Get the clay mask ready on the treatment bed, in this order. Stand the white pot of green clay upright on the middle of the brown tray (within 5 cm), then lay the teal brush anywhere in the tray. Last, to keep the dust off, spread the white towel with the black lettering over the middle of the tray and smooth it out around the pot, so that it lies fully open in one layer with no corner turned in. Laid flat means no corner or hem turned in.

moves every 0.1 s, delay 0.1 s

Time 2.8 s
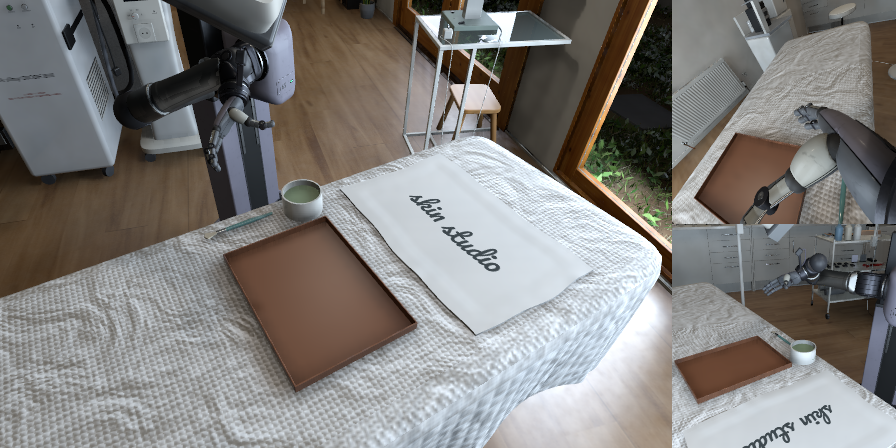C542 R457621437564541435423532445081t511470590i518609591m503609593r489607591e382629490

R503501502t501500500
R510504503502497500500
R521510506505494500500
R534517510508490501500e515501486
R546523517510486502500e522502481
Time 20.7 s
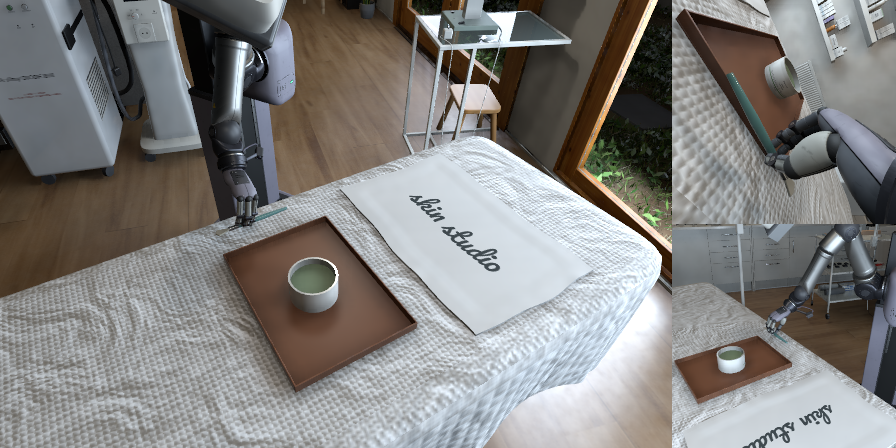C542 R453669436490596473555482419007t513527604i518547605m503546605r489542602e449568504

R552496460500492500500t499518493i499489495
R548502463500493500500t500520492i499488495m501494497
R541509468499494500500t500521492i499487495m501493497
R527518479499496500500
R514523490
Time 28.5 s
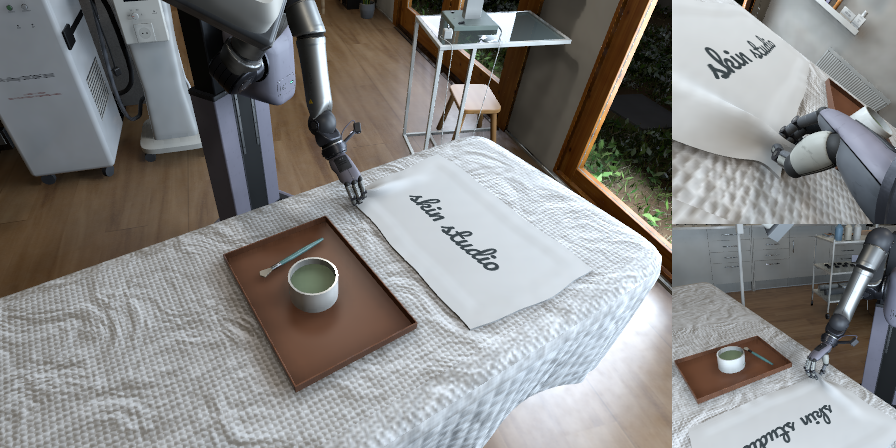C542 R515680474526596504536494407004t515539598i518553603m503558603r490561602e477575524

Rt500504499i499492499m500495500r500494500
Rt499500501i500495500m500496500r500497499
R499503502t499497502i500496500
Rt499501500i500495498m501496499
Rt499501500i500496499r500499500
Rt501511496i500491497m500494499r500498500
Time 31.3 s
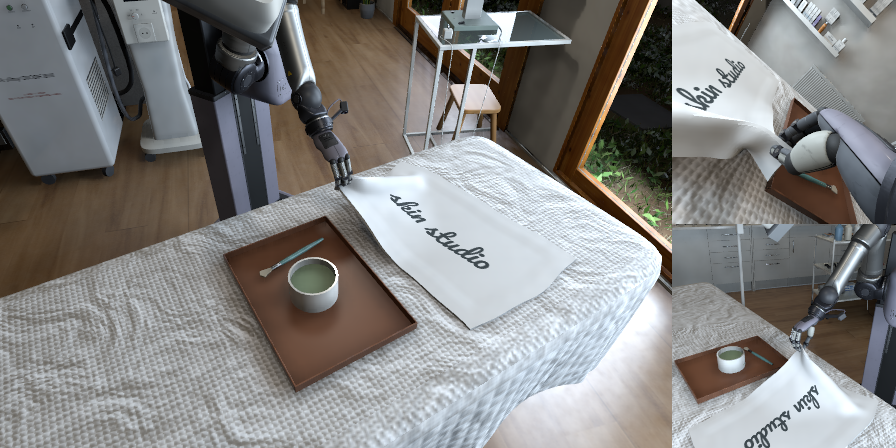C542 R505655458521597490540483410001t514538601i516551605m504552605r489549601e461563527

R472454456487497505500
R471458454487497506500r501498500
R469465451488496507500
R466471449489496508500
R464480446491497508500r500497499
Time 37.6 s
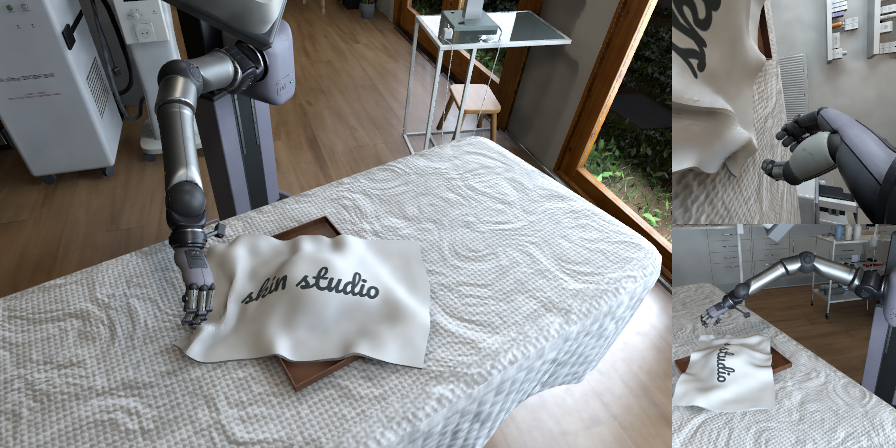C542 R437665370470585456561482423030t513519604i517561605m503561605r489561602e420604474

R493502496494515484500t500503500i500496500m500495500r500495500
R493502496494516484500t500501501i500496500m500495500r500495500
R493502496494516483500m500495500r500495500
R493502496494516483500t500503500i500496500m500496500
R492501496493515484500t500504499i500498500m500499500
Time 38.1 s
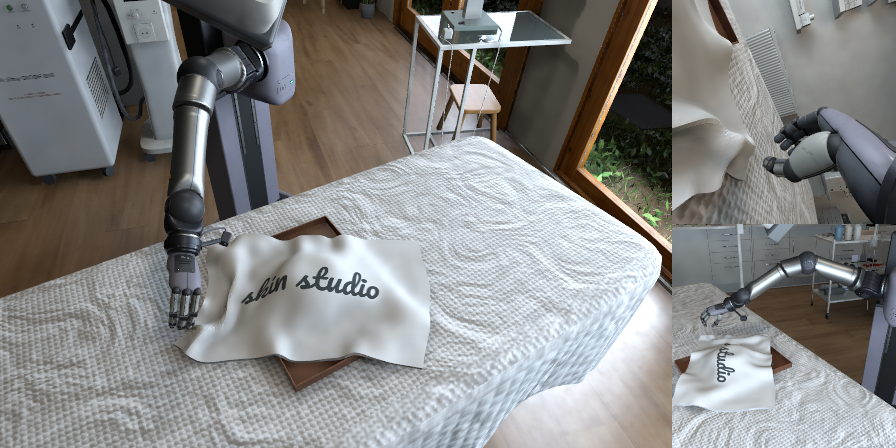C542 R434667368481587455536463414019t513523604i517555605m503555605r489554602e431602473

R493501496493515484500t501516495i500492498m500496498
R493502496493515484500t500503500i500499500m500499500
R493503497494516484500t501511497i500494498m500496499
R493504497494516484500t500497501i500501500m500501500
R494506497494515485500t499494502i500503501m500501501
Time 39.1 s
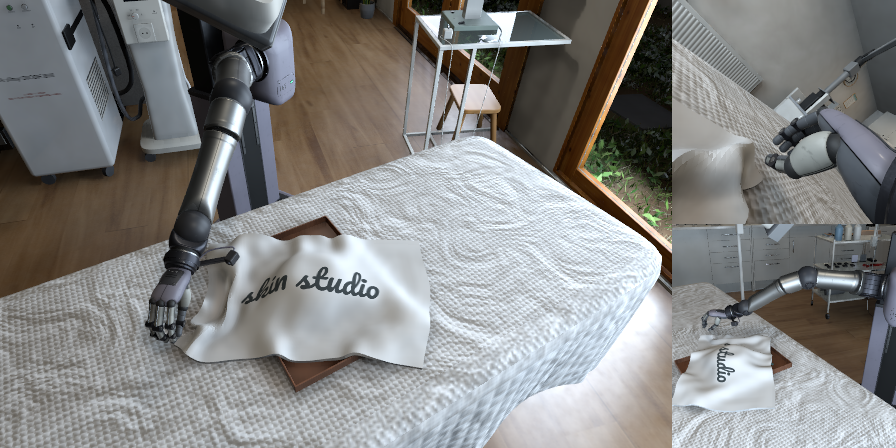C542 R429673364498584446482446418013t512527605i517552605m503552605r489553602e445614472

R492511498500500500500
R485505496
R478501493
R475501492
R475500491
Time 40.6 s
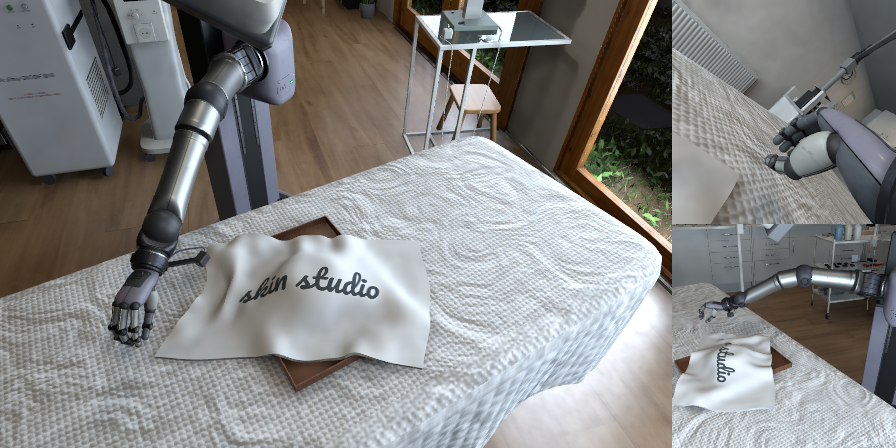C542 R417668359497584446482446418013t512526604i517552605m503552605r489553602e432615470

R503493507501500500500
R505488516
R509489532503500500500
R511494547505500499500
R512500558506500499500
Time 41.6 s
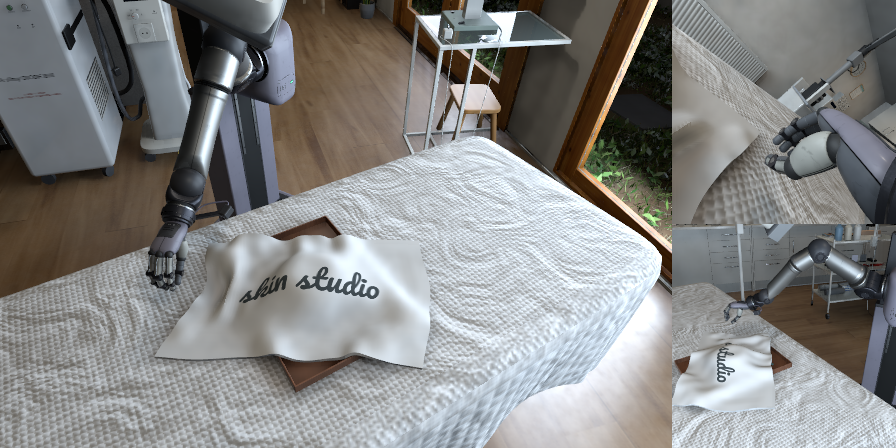C542 R424667389498589455481455413013t512527604i517552605m503552605r489553602e444588482

R515505565508500499500
R515505565508500499500
R515509561507500499500
R513513555506500500500
R509520538505500500500
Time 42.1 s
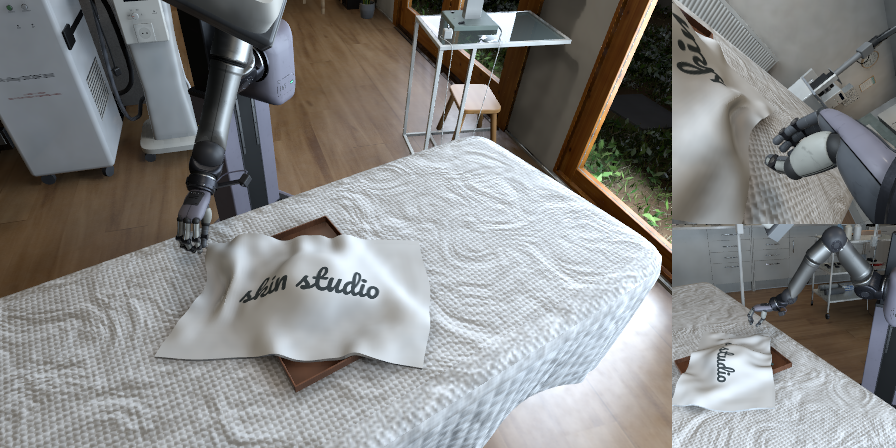C542 R430669419499593464480465409013t512527604i517552605m503552605r489553602e451577493

R505524520503500500500
R502524507
R500520502
R495512503
R488505506
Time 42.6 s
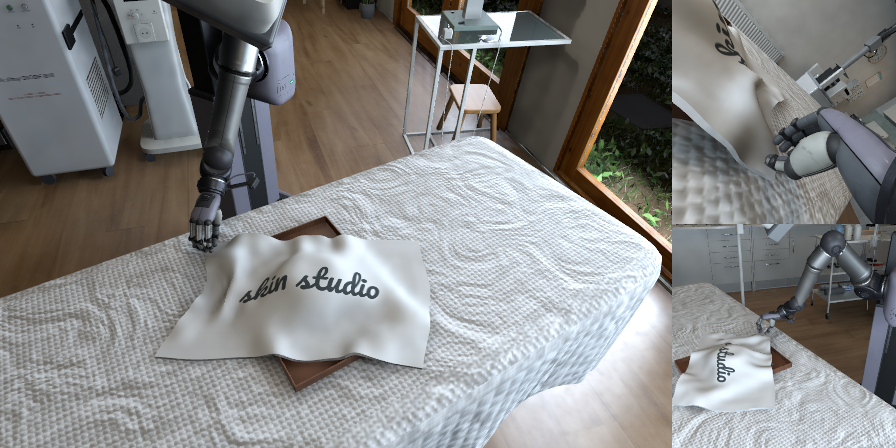C542 R432679426499595467480468407013t512527604i517552605m503552605r489553602e454579492

R482501509
R479500510
R480500509
R482498508t498497501
R487491506
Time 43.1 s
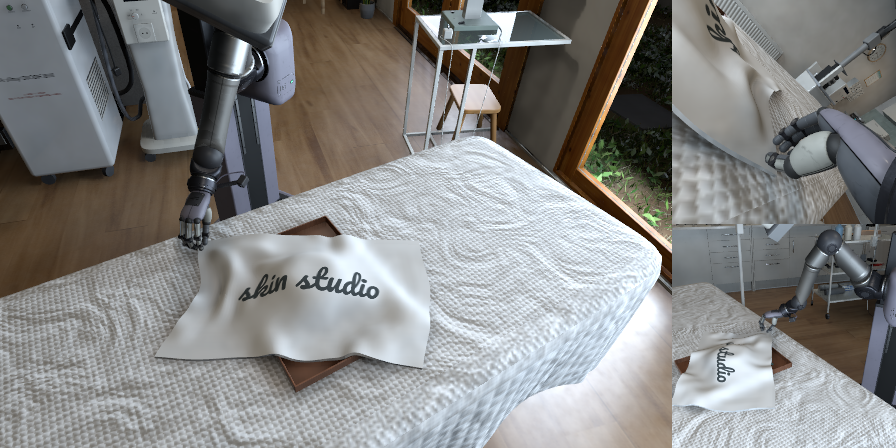C542 R425679429499595467480468407011t514528604i517552605m503552605r489553602e449580490

R493481504t498497501
R498471502
R500467501
R501474501t500501499
hold
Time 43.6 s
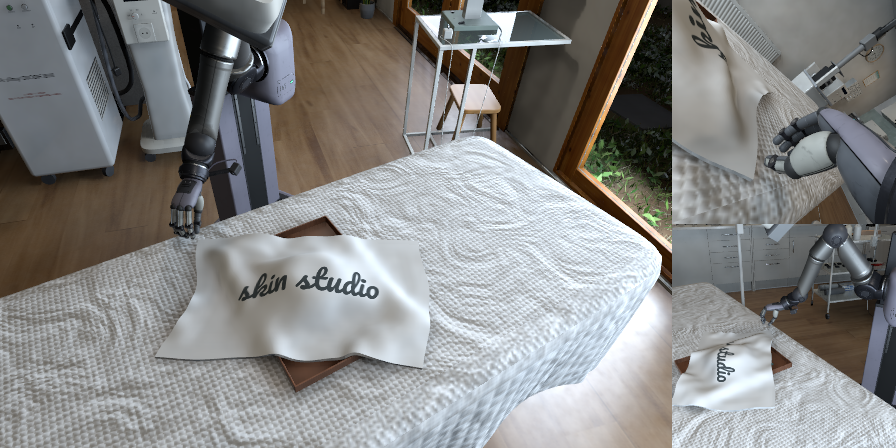C542 R422672430499595467480468407014t512525605i517552605m503552605r489553602e447574495

hold
hold
R500499500
hold
R500494501t500492500i500507500m500508500r500508500
R501485502
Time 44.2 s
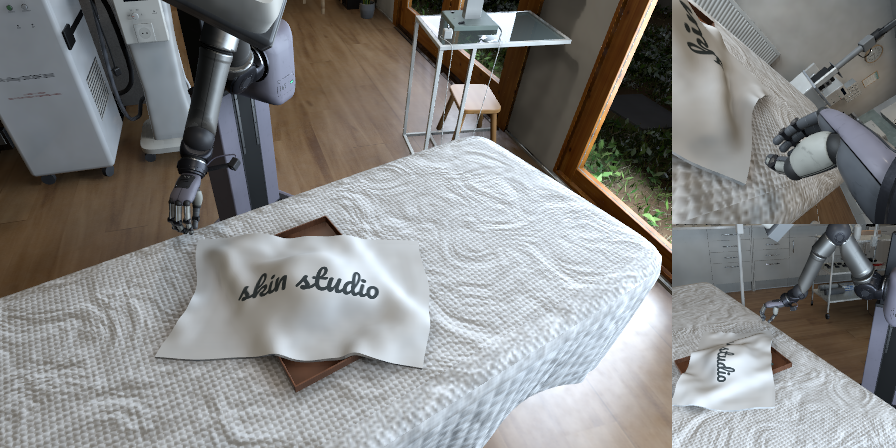C542 R422668430499595467480468407013t512527604i517552605m503552605r489553602e446571498

R501472505t500492500i500508500m500508500r500508500
R502459510t500487500i500513500m500512500r500511500
R502452516t501493500i500507500m500506500r500506500e504475548
R502448521t501487500i500512500m500512500r500512500e510477555
R502452522t500496500i500503500m500504500r500504500e511482553
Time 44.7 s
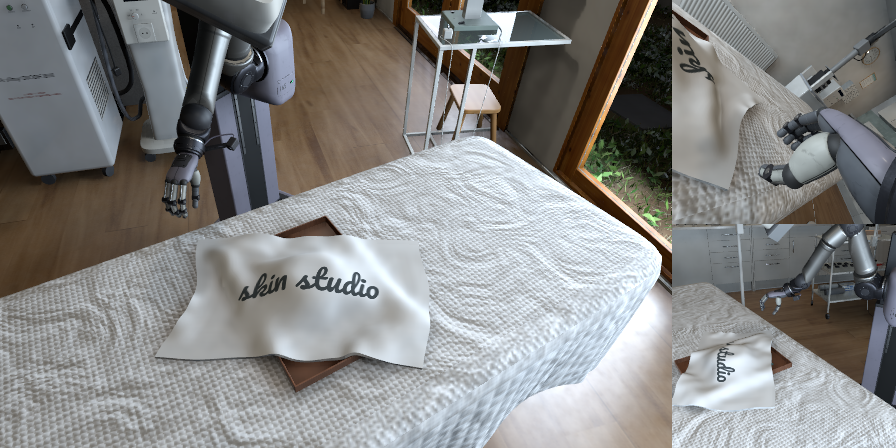C542 R422654434499594467480468407042t512512604i517567605m503567605r489566602e446564509

R502459520t500489500i500510500m500511500r500511500e505486548
R501471514t500484500i500516500m500516500r500515500e501491535
R501484508t500484499i500514500m500516500e499496520
Rt500490499i500508499r500510499
Ri500503499r500505499
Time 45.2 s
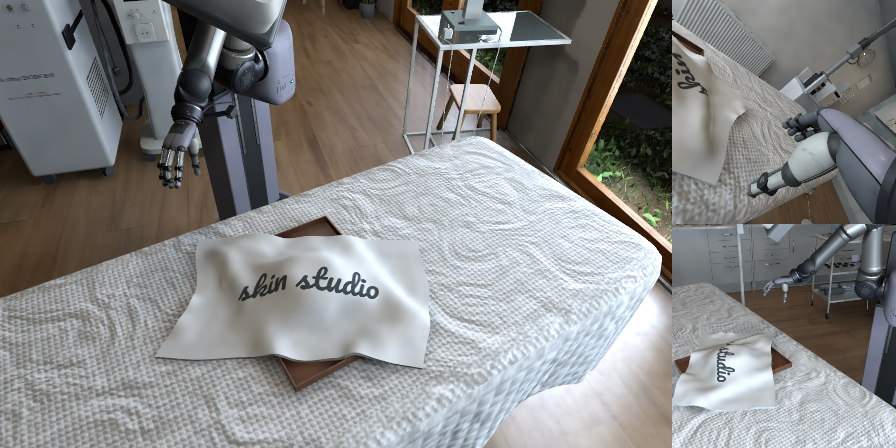C542 R423641440499594467480468408078t513494605i517585606m503584606r489584603e448559527

hold
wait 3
R500500500
hold
hold
hold
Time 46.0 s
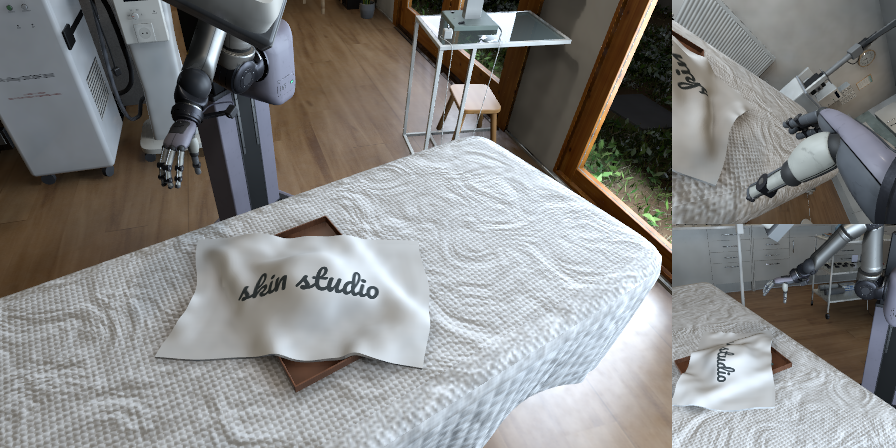C542 R423641440499595467480468407081t512491604i517586605m503588605r489588602e448559527

hold
hold
hold
hold
hold
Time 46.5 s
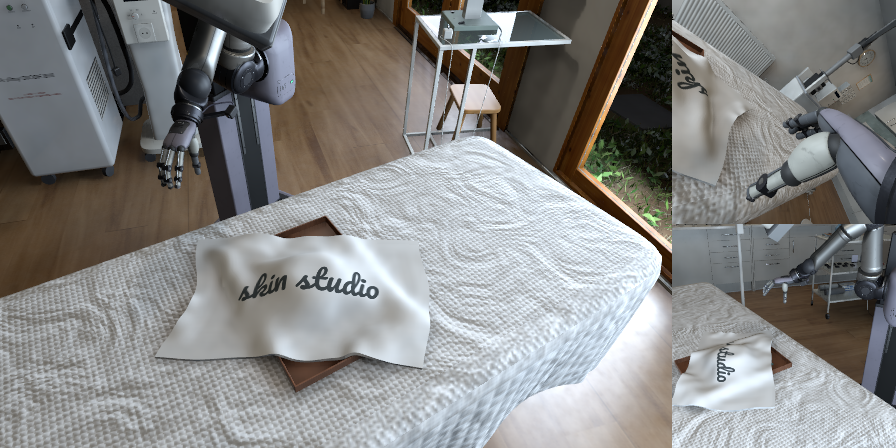C542 R423641440499595467480468407081t512491604i517586605m503588605r489588602e448559527

hold
hold
hold
hold
hold
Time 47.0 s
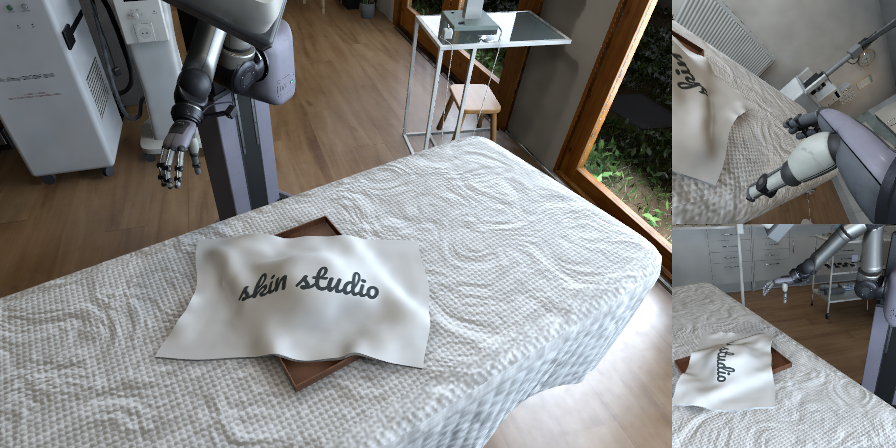C542 R423641440499595467480468407081t512491604i517586605m503588605r489588602e448559527

done
